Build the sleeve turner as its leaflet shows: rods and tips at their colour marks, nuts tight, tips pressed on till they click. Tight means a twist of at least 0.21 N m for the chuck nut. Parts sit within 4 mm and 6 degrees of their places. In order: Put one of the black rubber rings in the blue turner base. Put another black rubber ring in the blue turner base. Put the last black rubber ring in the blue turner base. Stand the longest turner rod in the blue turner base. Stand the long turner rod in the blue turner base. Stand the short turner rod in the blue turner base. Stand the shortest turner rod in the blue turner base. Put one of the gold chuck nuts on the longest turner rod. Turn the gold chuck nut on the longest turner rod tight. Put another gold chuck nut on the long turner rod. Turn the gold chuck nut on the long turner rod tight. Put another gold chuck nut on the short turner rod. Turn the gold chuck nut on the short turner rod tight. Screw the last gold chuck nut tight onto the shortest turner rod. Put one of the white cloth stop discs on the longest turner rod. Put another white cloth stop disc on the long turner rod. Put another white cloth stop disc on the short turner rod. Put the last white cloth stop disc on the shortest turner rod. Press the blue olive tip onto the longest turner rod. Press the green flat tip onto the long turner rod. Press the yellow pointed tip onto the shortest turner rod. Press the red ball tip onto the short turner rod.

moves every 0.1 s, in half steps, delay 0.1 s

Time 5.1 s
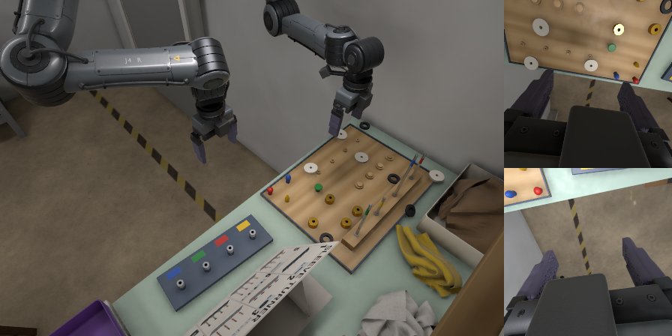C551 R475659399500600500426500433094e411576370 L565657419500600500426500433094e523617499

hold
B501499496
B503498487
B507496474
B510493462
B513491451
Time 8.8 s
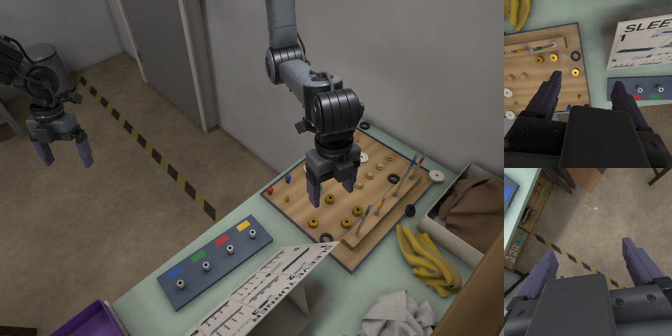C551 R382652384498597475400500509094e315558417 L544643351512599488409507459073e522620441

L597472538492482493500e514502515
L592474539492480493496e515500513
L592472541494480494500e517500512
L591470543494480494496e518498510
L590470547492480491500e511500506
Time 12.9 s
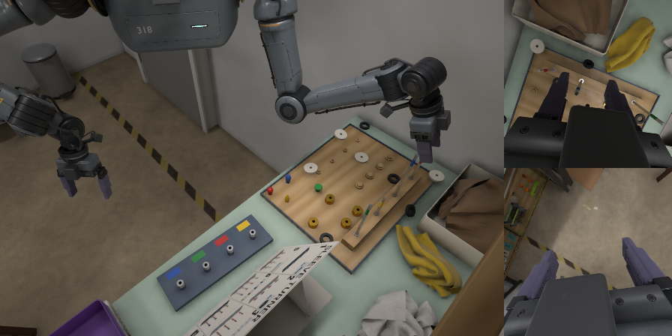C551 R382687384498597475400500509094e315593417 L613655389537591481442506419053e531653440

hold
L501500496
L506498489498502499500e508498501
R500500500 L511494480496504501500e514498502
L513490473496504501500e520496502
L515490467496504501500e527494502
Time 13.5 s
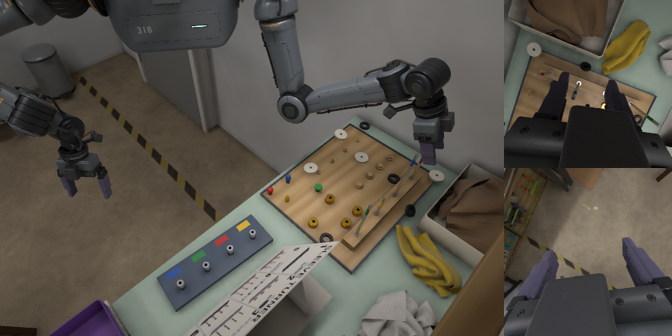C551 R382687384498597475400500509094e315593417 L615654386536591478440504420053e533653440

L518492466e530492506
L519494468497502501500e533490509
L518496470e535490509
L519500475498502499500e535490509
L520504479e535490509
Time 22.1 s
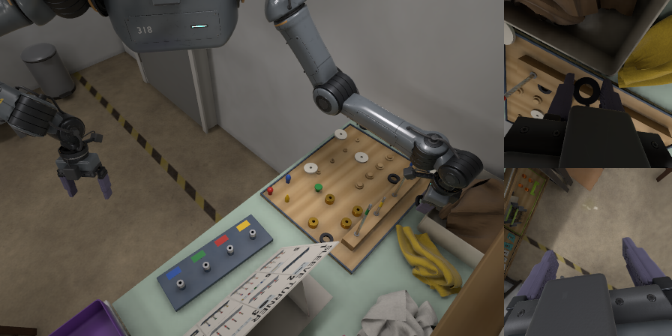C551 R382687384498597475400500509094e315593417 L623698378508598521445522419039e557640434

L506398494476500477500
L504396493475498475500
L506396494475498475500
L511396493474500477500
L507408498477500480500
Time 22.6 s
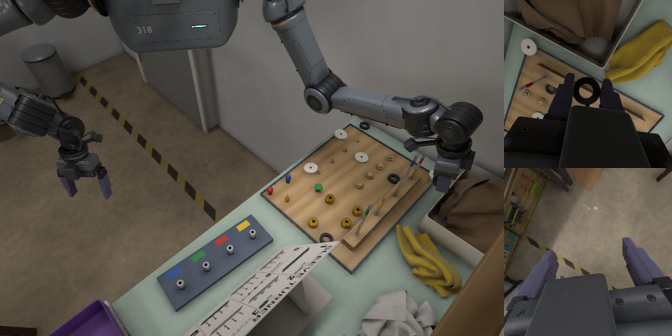C551 R382687384498597475400500509094e315593417 L624667376530595496449513415039e552646442

L496424505482500484500
L483448520487500487500
L470466532492500493500
L460482544
L456490549
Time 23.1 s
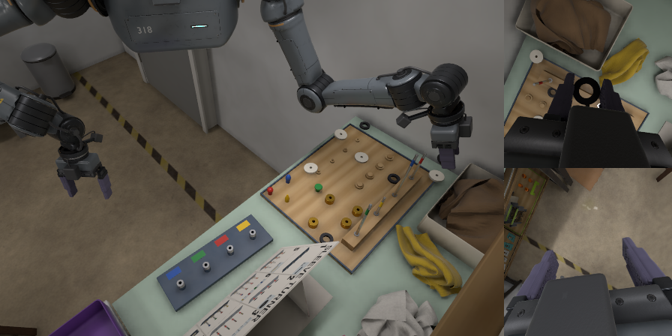C551 R382687384498597475400500509094e315593417 L620651381541590483450507414039e548649447

L466496539e468516521
L477500524e477510507
L489500509e489504503
Le497500501
L502500501
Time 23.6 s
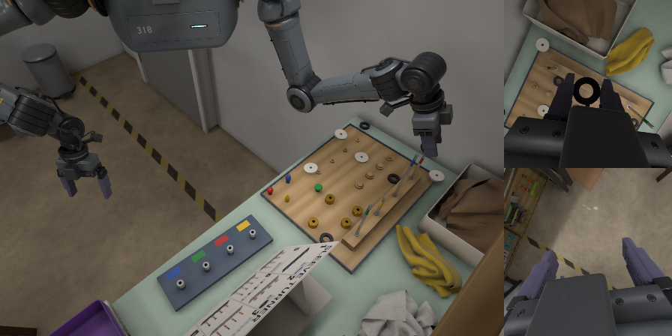C551 R382687384498597475400500509094e315593417 L613650388541590484450507414039e541653452

hold
L498500499
L491504495
L482508492498502499500
L465516486496504501500
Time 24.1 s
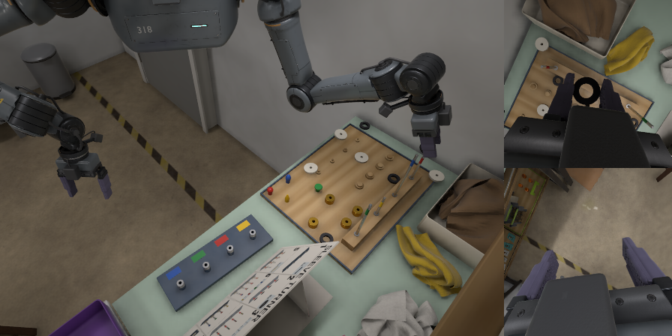C551 R382687384498597475400500509094e315593417 L612650388541590484450507414039e541653452

L446526480495506503500
L427536472493506502500
L414542467491508501500
L406546465489510503500
L405546462489510503500
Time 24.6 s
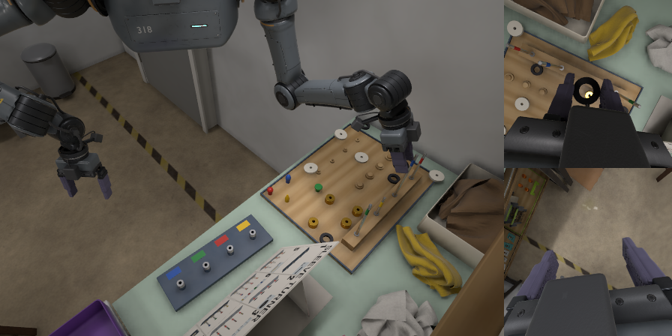C551 R382687384498597475400500509094e315593417 L594659381539589475445501417039e531656459

L405544462489508503500
L406546465491508503500
L407544463491510503500
L408542461489510503500
L407542463489510503500
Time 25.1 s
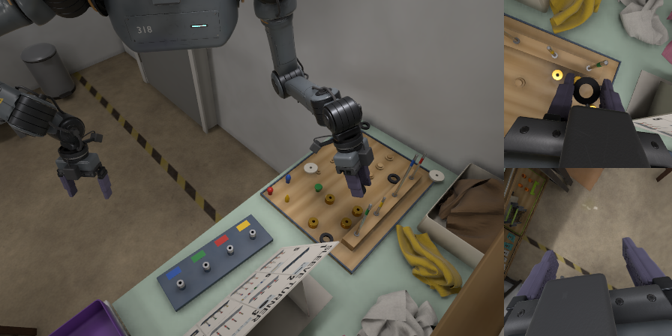C551 R382687384498597475400500509094e315593417 L567672371534587464438492422039e529656473

L406544465489510503500
L404544466488510504500
L402542465490510505500
L401542463491510503500
L403544462489510503500
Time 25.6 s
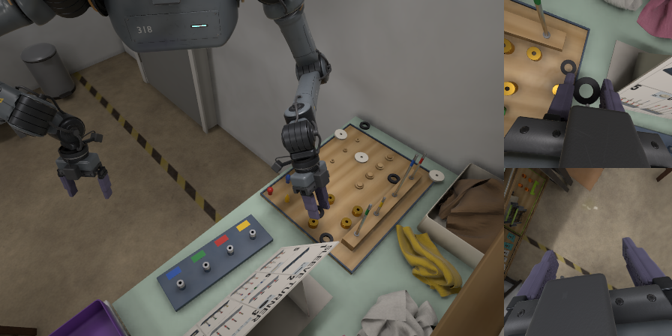C551 R382687384498597475400500509094e315593417 L540684362528583453432482429039e548649476

L404546466489510503500
L399546473491510503500e537476407
L404542479491510503500e519482410
L415536484489508503500e496492423
L428526501491508501500e490496442
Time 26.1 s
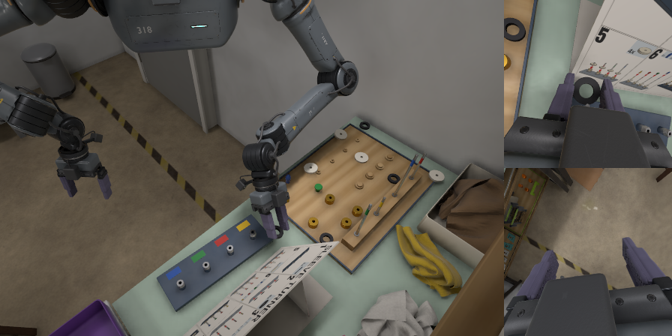C551 R382687384498597475400500509094e315593417 L513696355522579442427474437039e563641453

L446516518493506502500e497492457
L461514529496506501500
L470516534496504501500
L480520527496502501500
L491520514
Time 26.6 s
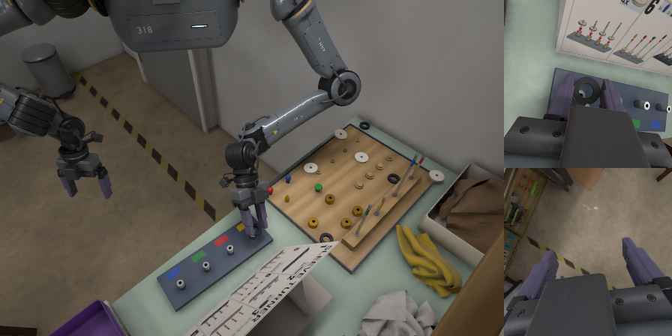C551 R382687384498597475400500509094e315593417 L500701361517575436424469443039e561640441

L499514504
hold
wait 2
L500502500
L499506502
L499510502
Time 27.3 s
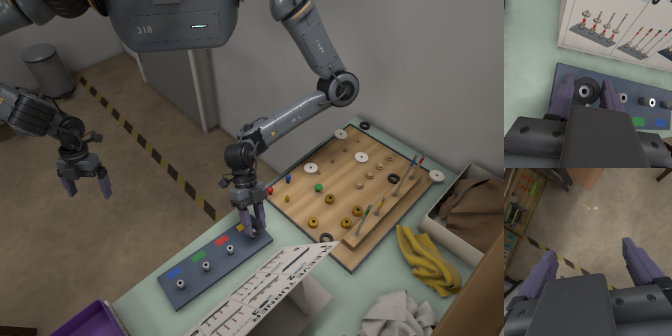C551 R382687384498597475400500509094e315593417 L500704362518575436424469443039e560640441

L501512503
L498510499
L495506496499502502500
L493502496506500496500
L494500498514500484500
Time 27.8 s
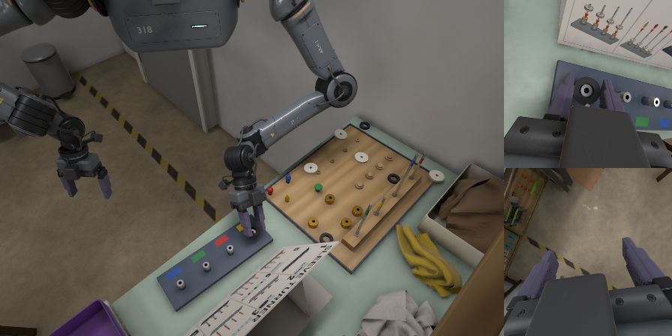C551 R382687384498597475400500509094e315593417 L499706362517575436424469443039e559641442

L495500496519500475500
L497502497522500471500
L498504499519500475500
L499508502511500485500
L501512503506500494500
